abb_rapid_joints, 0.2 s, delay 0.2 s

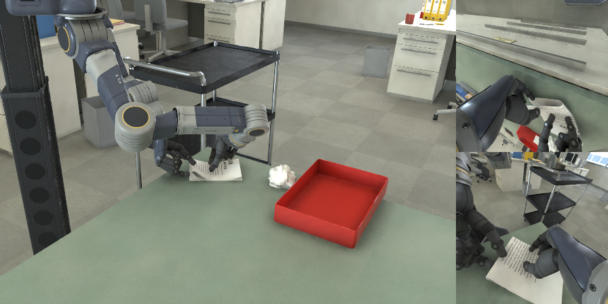R joints 59 57 -77 63 96 -100 -71, 409 -288 15, -41 5 -91, 12 99 0, 14, tips 16 26 124, 16 66 126, 6 44 75, -10 40 66, -21 39 59. L joints -59 38 -22 67 -1 -68 -91, 335 -315 25, 83 -27 -49, 55 48 68, 10, tips 15 -30 124, 15 -64 125, 6 -44 73, -10 -40 63, -22 -40 57. Torso joints 605. Camera 174 -1432 629, 21 87 -44, 97 -22 3
T_ROB_R: MoveAbsJ [59.4,57.4,-77.1,63.1,96.4,-100.2,-71.2], vmax, fine, tool0;
T_ROB_R: g_MoveTo 13.7;
T_ROB_R: Set_thumb [15.8,26.5,124.3];
T_ROB_R: Set_index [15.5,66.5,125.7];
T_ROB_R: Set_middle [6.5,43.9,74.6];
T_ROB_R: Set_ring [-9.8,40.1,65.9];
T_ROB_R: Set_little [-21.3,39.2,59.4];
T_ROB_L: MoveAbsJ [-58.7,38.1,-21.8,66.7,-1.0,-68.3,-91.1], vmax, fine, tool0;
T_ROB_L: g_MoveTo 9.7;
T_ROB_L: Set_thumb [15.4,-29.6,124.2];
T_ROB_L: Set_index [15.4,-64.3,125.3];
T_ROB_L: Set_middle [6.2,-44.2,73.2];
T_ROB_L: Set_ring [-10.2,-40.5,62.5];
T_ROB_L: Set_little [-21.9,-39.5,56.9];
Set_torso [605.2];

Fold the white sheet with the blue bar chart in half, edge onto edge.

T_ROB_R: MoveAbsJ [59.4,57.2,-77.4,62.9,96.1,-100.0,-71.4], vmax, fine, tool0;
T_ROB_R: g_MoveTo 15.3;
T_ROB_R: Set_thumb [14.6,26.2,124.4];
T_ROB_R: Set_index [15.1,68.1,126.2];
T_ROB_R: Set_middle [6.4,43.1,74.2];
T_ROB_R: Set_little [-21.5,39.3,59.5];
T_ROB_L: MoveAbsJ [-57.3,23.6,-25.0,87.7,-9.9,-66.3,-86.3], vmax, fine, tool0;
T_ROB_L: g_MoveTo 9.1;
T_ROB_L: Set_thumb [15.5,-30.3,123.9];
T_ROB_L: Set_index [14.7,-64.2,125.7];
T_ROB_L: Set_middle [6.2,-43.9,73.4];
T_ROB_L: Set_ring [-10.2,-40.3,65.7];
T_ROB_L: Set_little [-21.6,-39.6,58.3];
